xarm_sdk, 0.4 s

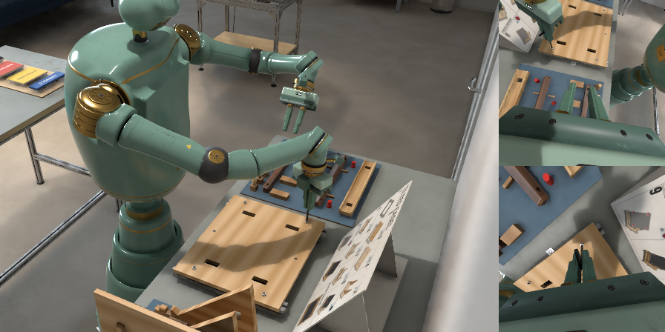R 557 -19 102, 0 -1 -100, 86 -51 0, 4. L 440 184 221, -7 -64 -77, -99 10 0, 24. Base. Camera 753 -1193 1037, -25 79 -56, 95 32 2
right.set_servo_cartesian([557.3, -19.5, 102.5, 179.9, 0.5, 59.5])
right.set_gripper_position(34)
left.set_servo_cartesian([440.2, 183.7, 220.8, -180.0, -39.9, -96.0])
left.set_gripper_position(185)
base.move(0.0, 0.0, 0.0)

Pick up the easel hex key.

right.set_servo_cartesian([556.6, -19.9, 99.1, 179.9, 0.4, 59.4])
right.set_gripper_position(0)
left.set_servo_cartesian([440.5, 183.7, 220.6, -180.0, -39.9, -95.9])
base.move(0.0, 0.2, 0.0)
